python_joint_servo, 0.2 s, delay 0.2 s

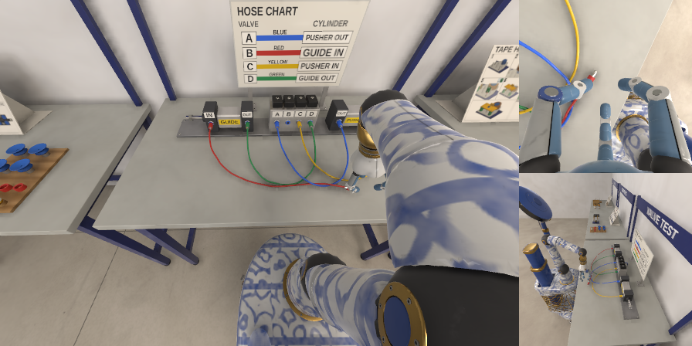R joints 23 -19 4 125 -19 67 172, 299 -159 86, 1 -34 -94, -100 8 -4, 44, tips 0 -30 147, 26 15 147, -26 15 147. Torso joints 339. Base. Head 0 53. Camera 14 151 505, 61 0 -79, 0 -100 0
arm.servo_j([0.402, -0.329, 0.077, 2.188, -0.324, 1.172, 3.008])
arm.gripper.move(0.044)
arm.move_thumb(0.000, -0.030, 0.147)
arm.move_index(0.026, 0.015, 0.147)
arm.move_middle(-0.026, 0.015, 0.147)
torso.move(0.339)
base.move(0.000, 0.000, 0.000)
head.move(0.001, 0.918)

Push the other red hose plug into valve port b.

arm.servo_j([0.976, -0.307, 0.592, 2.160, -0.185, 1.132, 3.022])
arm.gripper.move(0.036)
arm.move_thumb(0.000, -0.025, 0.146)
arm.move_index(0.021, 0.012, 0.145)
arm.move_middle(-0.020, 0.012, 0.145)
